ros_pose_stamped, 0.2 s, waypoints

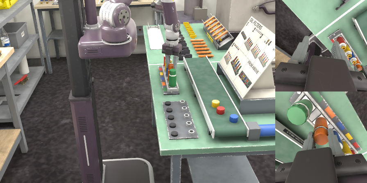R 335 61 977, -1 0 -100, -85 53 1, 33. L 321 410 1111, 1 1 -100, 64 -77 0, 57. Base. Camera 112 -1519 1683, 2 88 -47, 100 -4 -4
right_pose: {position: {x: 0.3354, y: 0.0608, z: 0.9771}, orientation: {x: 0.485, y: -0.875, z: 0.000, w: 0.006}}
right_gripper: {position: 0.0326}
left_pose: {position: {x: 0.3210, y: 0.4096, z: 1.1111}, orientation: {x: -0.940, y: -0.340, z: -0.004, w: 0.002}}
left_gripper: {position: 0.0566}
base: {forward: 0.0000, left: 0.0000, turn_left: 0.000}

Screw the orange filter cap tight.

right_pose: {position: {x: 0.3354, y: 0.0607, z: 0.9756}, orientation: {x: 0.485, y: -0.875, z: 0.000, w: 0.006}}
right_gripper: {position: 0.0486}
left_pose: {position: {x: 0.3212, y: 0.4097, z: 1.1110}, orientation: {x: -0.940, y: -0.340, z: -0.004, w: 0.002}}
base: {forward: 0.0002, left: 0.0000, turn_left: 0.000}
